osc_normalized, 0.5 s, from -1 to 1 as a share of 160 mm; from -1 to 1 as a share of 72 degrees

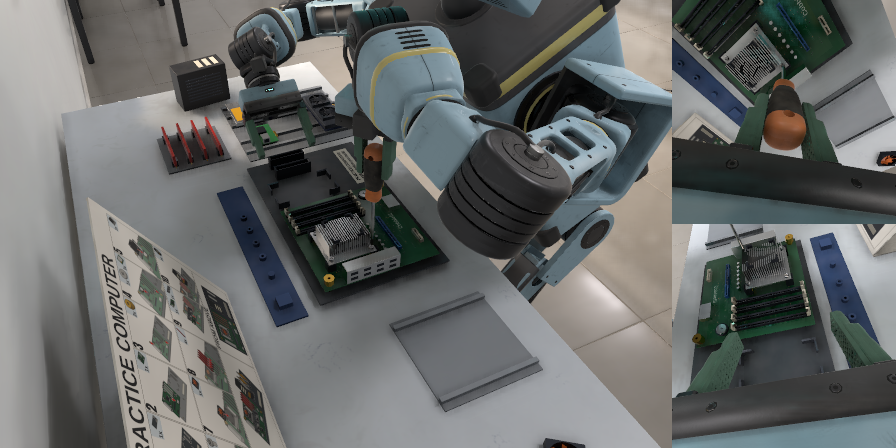R 397 -137 130, 0 82 -57, 100 1 0, 90. L 330 101 216, 0 0 -100, -62 78 0, 31. Base. Camera 659 735 732, -29 -69 -66, -92 40 -2

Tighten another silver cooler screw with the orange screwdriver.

[0.000, 0.000, 0.000, 0.000, 0.000, 0.000, -0.64, -0.003, -0.003, -0.005, 0.000, 0.000, 0.680, 1.00, 0.000, 0.000, 0.000]
